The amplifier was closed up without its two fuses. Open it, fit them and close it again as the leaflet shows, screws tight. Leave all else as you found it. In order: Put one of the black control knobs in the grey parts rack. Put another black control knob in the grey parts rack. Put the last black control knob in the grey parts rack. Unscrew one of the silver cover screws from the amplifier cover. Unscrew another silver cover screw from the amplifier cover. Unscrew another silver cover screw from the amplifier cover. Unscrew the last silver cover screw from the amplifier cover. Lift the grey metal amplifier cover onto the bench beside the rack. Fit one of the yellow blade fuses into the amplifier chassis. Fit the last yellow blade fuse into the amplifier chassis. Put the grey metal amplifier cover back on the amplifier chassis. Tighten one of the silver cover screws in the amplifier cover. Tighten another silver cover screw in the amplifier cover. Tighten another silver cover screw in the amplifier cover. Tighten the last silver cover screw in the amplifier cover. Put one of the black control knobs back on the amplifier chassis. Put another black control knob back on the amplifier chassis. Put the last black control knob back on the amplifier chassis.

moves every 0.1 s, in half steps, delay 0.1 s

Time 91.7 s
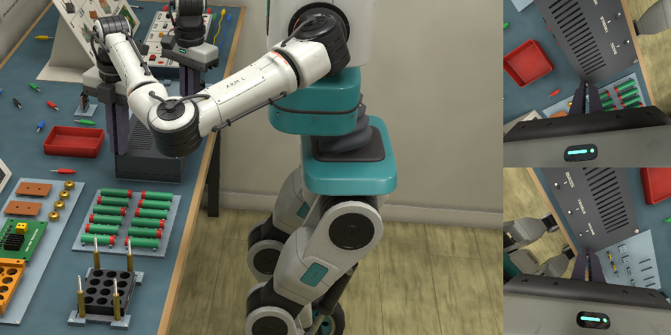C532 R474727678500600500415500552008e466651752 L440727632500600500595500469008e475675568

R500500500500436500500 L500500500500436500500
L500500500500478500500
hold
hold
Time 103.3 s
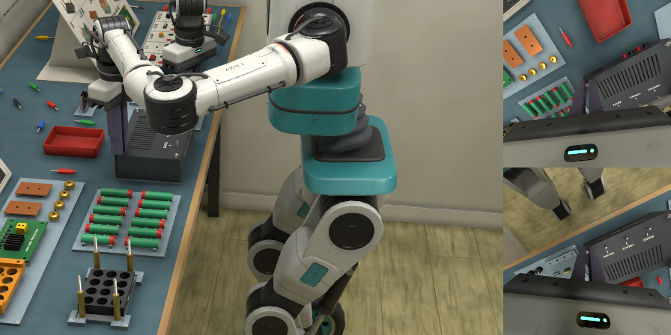C532 R474727678500600500447500415008e466655752 L440727632500600500532500595007e474663565

R500500500500388500500e500490500 L500502500500388500500
R500500500501388498500 L500502500500388500500
R500500500500388500500 L500502500500388500500
R500500500500388500500 L500502500500388500500e500504500
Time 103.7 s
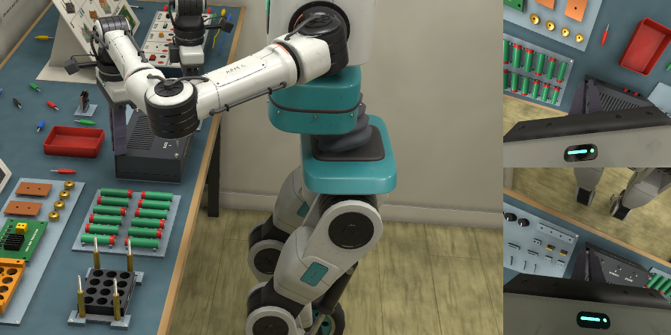C532 R474727678500600500529500404008e466654752 L440727632500600500449500586007e474665565

R500500500500388500500 L500502500498388499500
R500500500500390500500e499490498 L500502500500390500500
R500500500500390500500 L500502500500390500500
R500500500502388501500 L500502500500388500500
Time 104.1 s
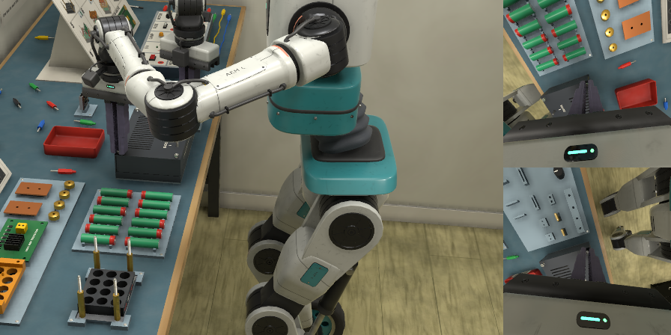C532 R474727678500600500591500459008e466653752 L440727632500600500402500517007e474667565

R500500500500388500500 L500502500500388500500
R500500500500388500500 L500502500500388500500e499504502
R500500500499388502500 L500502500501388498500
R500500500500388500500e500490500 L500502500501388498500e502506501
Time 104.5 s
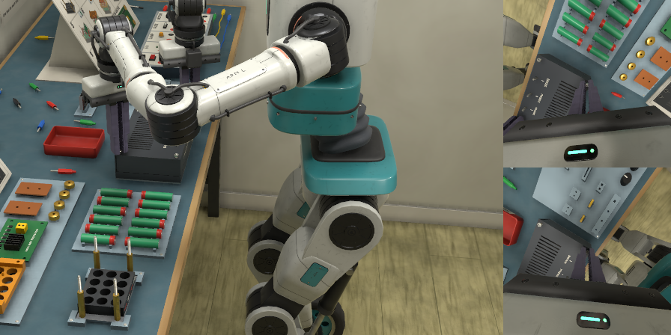C532 R474727678500600500590500543008e466653752 L440727632500600500423500436007e474669566

R500500500500388500500 L500502500500390500500
R500500500500390500500 L500502500500390500500
R500500500500390500500 L500500500500388500500
R500500500500388500500 L500500500500388500500
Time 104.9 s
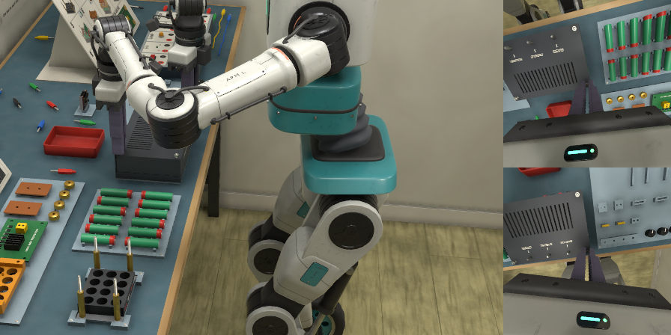C532 R474727678500600500527500596008e466651752 L440727632500600500497500400007e475671566

R500500500500388500500e501492502 L498500499500388500500e501510502
R500500500498388499500 L498500499500388500500
R500500500498388499500 L498500499500388500500
R500500500500388500500 L500500500500390500500
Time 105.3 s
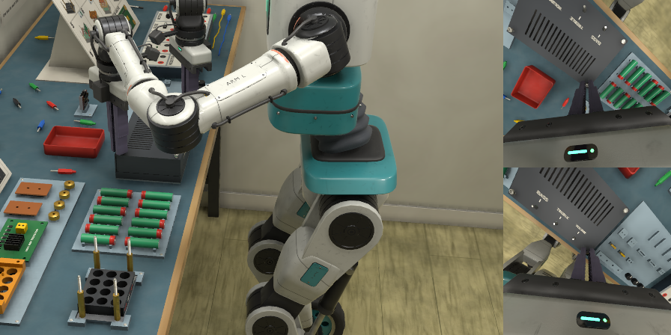C532 R474727678500600500444500583008e466651752 L440727632500600500574500433007e475673567

R500500500500390500500 L500500500500390500500
R500500500500398500500e501496498 L500500500500396500500
R500500500500436500500 L500500500500436500500e500504500
R500500500500478500500 L500500500500478500500
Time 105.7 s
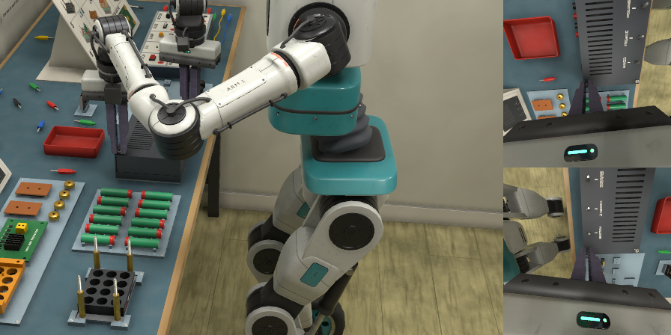C532 R474727678500600500402500520008e466650752 L440727632500600500600500505007e475677568

hold
hold
R501500498500498500514 L500500500500498500514
R501500498500496500508 L500500500500496500509
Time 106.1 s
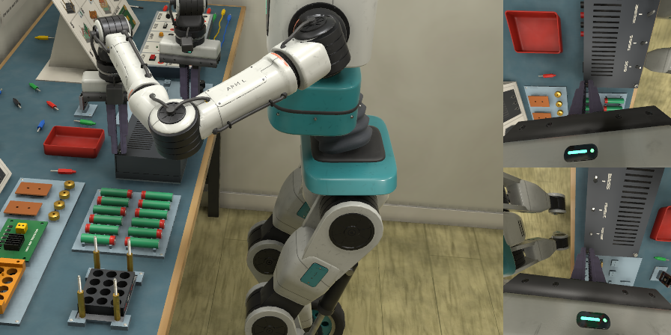C532 R474727678500600500401500515008e466650752 L440727632500600500600500509007e475677568

R501500498500502500500 L500500500500502500500
R500500500500516500500 L500500500500516500500
R500500500500554500500 L500500500500556500500
R500500500500592500500 L500500500500594500500
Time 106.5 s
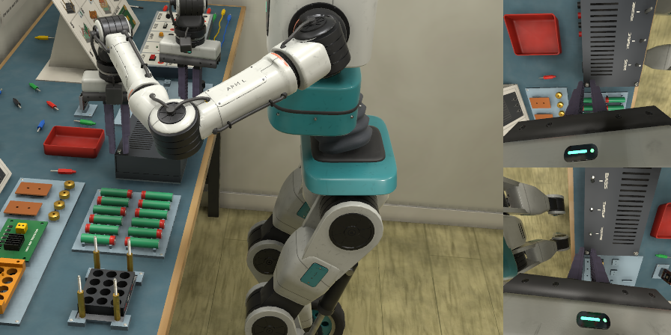C532 R474727678500600500403500525016e466650752 L440727632500600500600500499016e475677568

R500500500500610500500e499498502 L500500500500608500500
R500500500500612500500 L498500499500612500500
R500502500500612500500 L500502500500612500500
R500502500500612500500e500502500 L500502500500612500500
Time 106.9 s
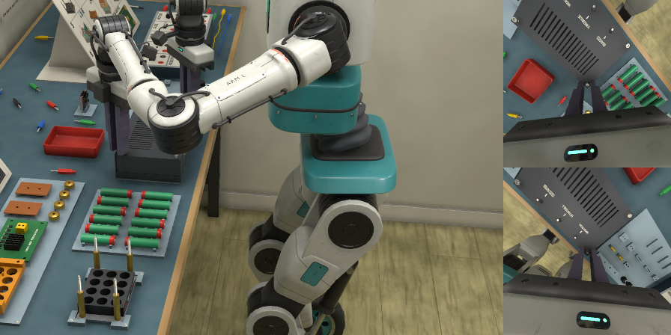C532 R474727678500600500453500588016e466650752 L440727632500600500567500425016e475674567

R498498501500612500500 L500498500500612500500
R500498500500612500500 L500498500500612500500
R500500500500612500500 L500500500500612500500e497484495
R500500500500612500500e500502500 L500500500500612500500
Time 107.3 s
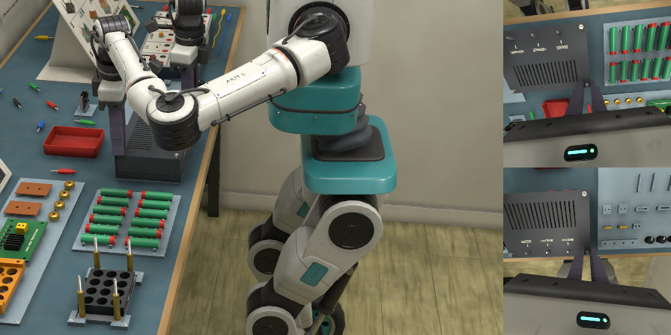C532 R474727678500600500537500593016e466651752 L440727632500600500487500401016e475672567

R500500500500612500500 L500500500500612500500
R500500500500612500500 L500500500500612500500
R500500500500612500500e500502500 L501502498500612500500
R500500500500612500500 L500500500500612500500
